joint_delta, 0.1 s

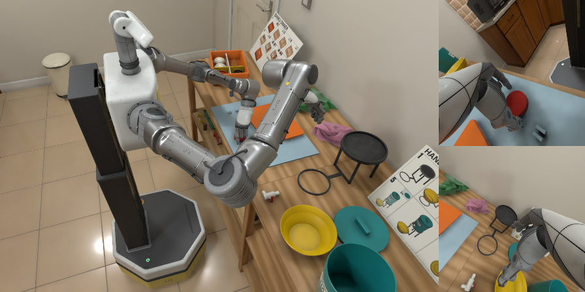R joints 76 89 -42 107 -93 84 -141, 553 -332 1241, 0 0 -100, 100 0 0, 104, tips 9 -10 133, 25 112 135, 7 113 135, -11 113 131. L joints 46 32 -49 113 87 -81 -45, 483 -1 877, -1 -4 -100, 50 87 -4, 47, tips 11 -7 134, 16 -94 136, 7 -47 80, -11 -44 71. Torso joints 735. Base. Camera 83 -1002 1919, 20 66 -72, 96 -28 0

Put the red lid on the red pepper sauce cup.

L500500500500499500500496t500497500i500504500m500500500r500500500 B500500500
